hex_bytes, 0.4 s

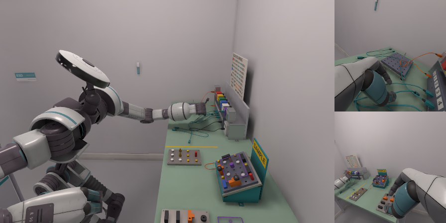R -208 379 347, 5 71 70, 99 -13 7, 13, tips 22 34 153, 23 81 155, 8 54 93. L 283 722 1586, 55 67 49, 70 -4 -71, 12, tips 21 -35 153, 23 -81 155, 9 -54 93. Base. Camera 786, -1 40 92, 100 4 0

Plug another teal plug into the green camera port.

800800800800800800E3B8008008008008008008008008008B780C91A7EB7E4810ED18007EB7FF7FF8147FE800800800800800800
